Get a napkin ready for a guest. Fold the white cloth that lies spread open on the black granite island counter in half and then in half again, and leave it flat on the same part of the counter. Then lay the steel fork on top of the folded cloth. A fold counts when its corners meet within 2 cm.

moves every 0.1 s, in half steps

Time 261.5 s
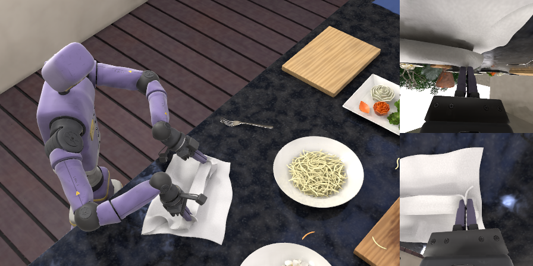C549 R469848465537593493481500402003e399811447 L482847520570570486519500598002e433810582

R471426509 L471428511502498506500
R465424511501500504500 L465426514502498509500
R461426512 L460428515502500512500
R457428514499498506500 L456430516503500513500
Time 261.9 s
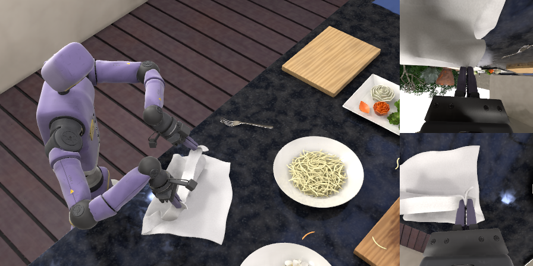C549 R462832468536593493481500402003e398806445 L474831523566574487519500598002e434802584

R452430514501500507500 L452432517503500516500
R447432515502500509500 L447436518502500519500
R444436517500500510500e504472499 L443440519505500522500
R440440518500500513500e500468497 L437444521506500526500e493450501
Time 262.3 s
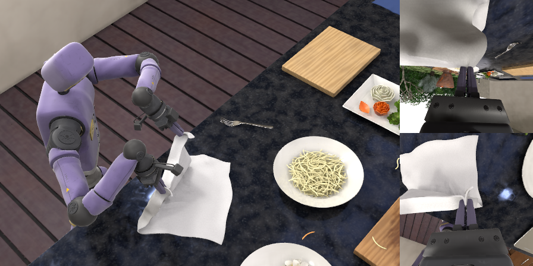C549 R451817471530595494481500402003e398800445 L463817526555583489519500598002e434793585

R433446519501500514500e497462497 L431452523506500529500e491442508
R425464523503500516500e482464494 L422468525507500531500e488442510
R420480522504500520500e474466493 L418484526507500533500e486450511
R423494520503500523500e474474493 L424496524507498533500e488464510
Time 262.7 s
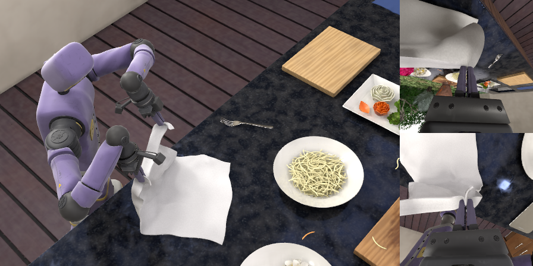C549 R436809475519598496482500402003e394792443 L447810531535593493519500598002e432781588

R432502518503500523500e478484495 L431504520506498529500e489470512
R446506513504500520500e485490497 L444508517505500522500e490478510
R459506510503500516500e489494499 L457508514504500517500e495490507
R475502508500500510500 L474504509
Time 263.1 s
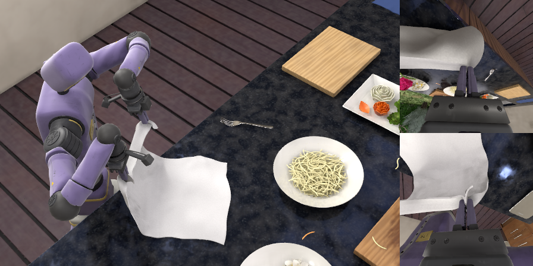C549 R424811478506600499482500402003e389790442 L435812534519598496519500598002e430776591

L489500506501500504500
hold
hold
hold
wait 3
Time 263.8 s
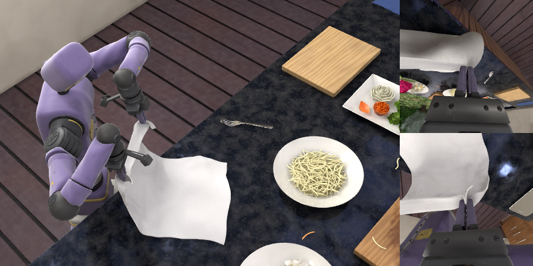C549 R423811479504600499482500402003e389790442 L434812535517599497519500598002e430776591

R499508486 L495502488502498499500
R501516470499498498500 L496506473500496497500
R512520459499494493500 L501510460498496491500
R527522454497494487500 L512512459499496486500
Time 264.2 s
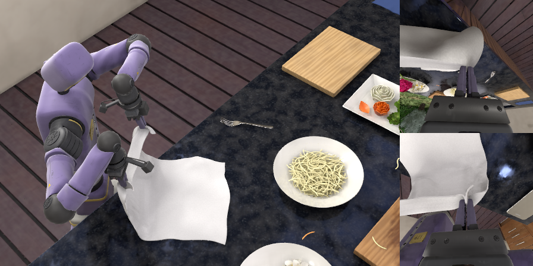C549 R424814473506600500484501401003e384793441 L434813529520598497516500599002e430776585

R546516465496496485500 L537510469498496481500
R560506479494498484500 L559508480495496475500
R569504487494498484500 L569510490496498473500
R569506490497498484500 L572510493496500473500
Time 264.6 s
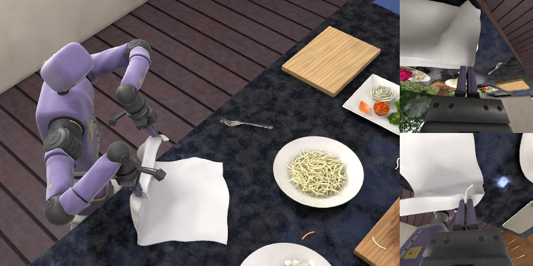C549 R437817466516599498486500401003e386793442 L446816523536593495514500599002e431777581

R566512489497500487500 L568516491497500474500
R564518489497500487500 L563522492497500474500
R562526490498500488500 L562528493497500477500
R559534493498500491500 L557532494498500478500
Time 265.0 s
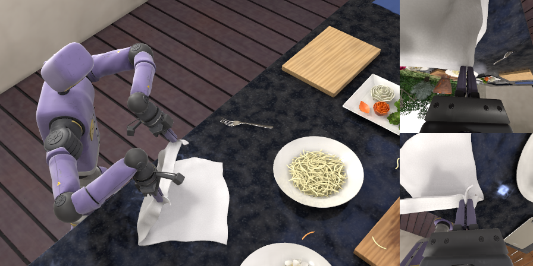C549 R452821464524597497487500401003e392793443 L461821520552585493514500599002e432781580

R557538494 L556538495498500478500e505522488
R555540494498500494500 L554542497498500481500
R550544495 L551544496497500484500
R546548496e535502518 L547546497497500484500
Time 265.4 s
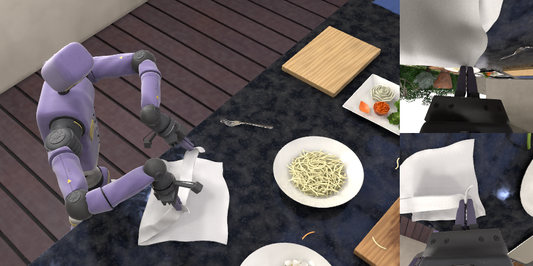C549 R465831462526596496487500401003e399794445 L474830518562578492513500599002e433787577

R543550496 L544550497497500484500
R540550495 L541552497499500486500
R537554498 L538554499
R534556498 L536556499499500496500
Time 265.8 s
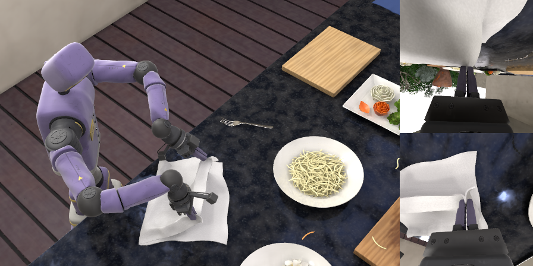C549 R475843461527596496487500401003e407796449 L484842517569572491513500599002e434795574

R532554497500500500500 L533554499
R526550497 L528552500500500497500
R520544499498500501500 L524546501
R516538500500502503500 L518538500
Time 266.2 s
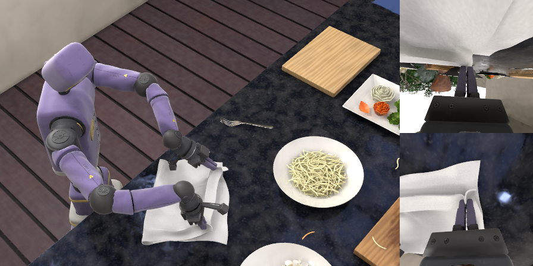C549 R481855460525597496487500401003e413800453 L491854516570571491513500599002e433804569

R510530500 L513530503
R506522501498500501500 L505522503
R501510502 L501510504
hold
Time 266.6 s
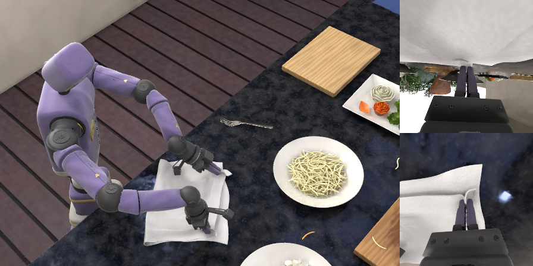C549 R483860459524597496487500401003e416802456 L494859515570571491513500599002e431808566

hold
hold
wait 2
R504500505500498500500 L497502505
R511502504500496500500 L497504505500496500500
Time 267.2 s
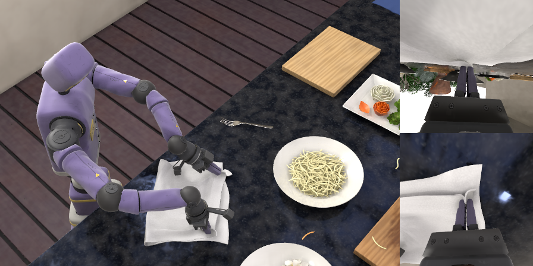C549 R484860459524597497487500401003e417802457 L494859515570571491513500599002e431808565

R513504503499496498500 L497504505500494500500
R510506502499496498500 L497504505
R504504502 L495502504502498499500
L495500504
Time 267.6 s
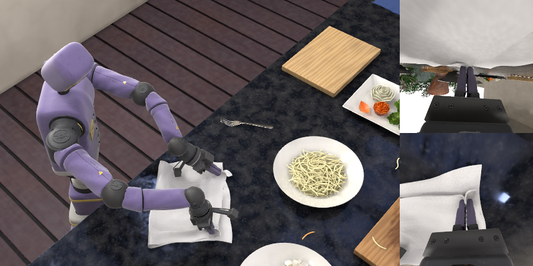C549 R487861459524597497490500400003e420803459 L494860516570571493510500599002e430809564

hold
hold
R494488502 L494484505
R491474502 L491470508
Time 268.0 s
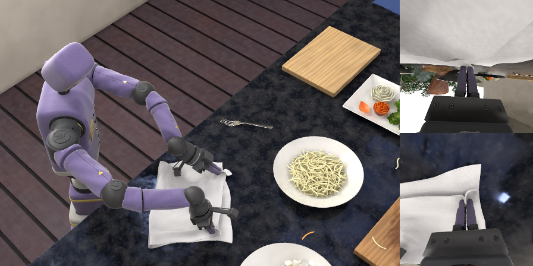C549 R486859459524597497490500401003e419803459 L493859516570571493510500599002e431808564

R494464505500496500500 L486466509500496500500
R500464510500494500500 L483468511500492500500
R515476511499492498500 L483480511500492500500
R526492512499490498500 L488496510500490500500
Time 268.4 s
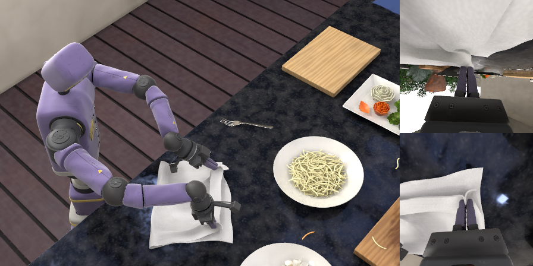C549 R489854460524597499495500400003e420800460 L491854517570571496505500600002e432804567

R520510509499492498500 L494512505500492500500
R508522506 L497522503500496500500
R500522503500498500500 L498522501500498500500
R496516501 L498518501
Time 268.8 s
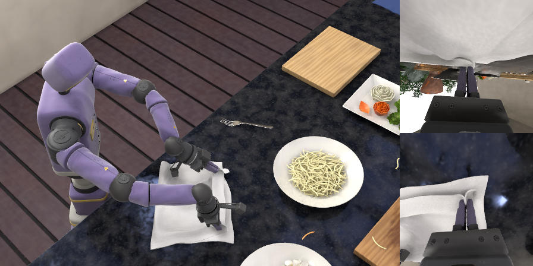C549 R492859461524597500499500400003e424803465 L491858517570571499502500600002e431807565

R494508502 L497510503
R493500504499500498500
hold
hold
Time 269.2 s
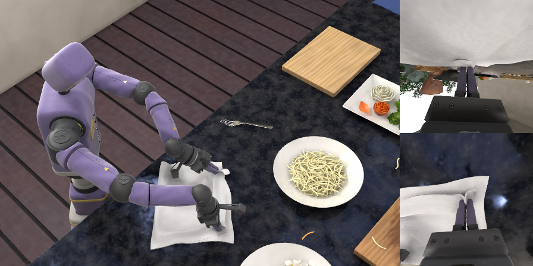C549 R492859461524597499499500400003e424804465 L492859517570571499502500600002e431808564

hold
hold
L494498505
R491496505
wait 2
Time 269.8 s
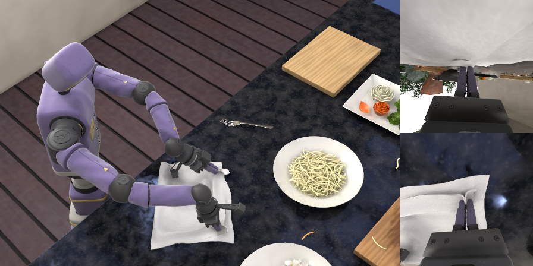C549 R492859461524597499499500400003e424803464 L491859517570571499502500600002e431808565

hold
R495498504500500500514 L495498504500500500512
R495500504500500500532 L494496505500500500532
R494496502 L494494505
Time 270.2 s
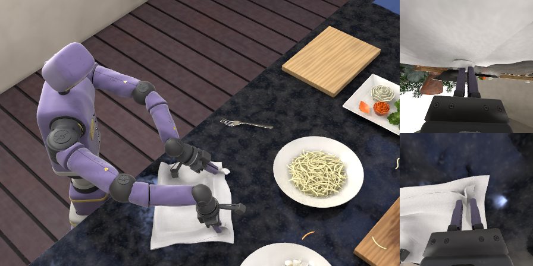C549 R492859461524597499499500400022e424804465 L491859517570571499502500600012e431808565

R491488502500500500514 L492486506500500500525
R488470502 L484466508499500506500
R484454503 L475448510499498511500e509460514
R475446508500500503500 L463438518500500516500
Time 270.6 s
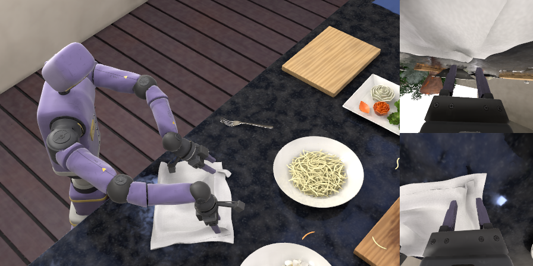C549 R491854461524597499498500400036e422801462 L489853518567574499501500600037e433802568

R469446510499500506500 L454438523501500517500
R478464508499500506500 L467460517
R489488506 L486486509
hold
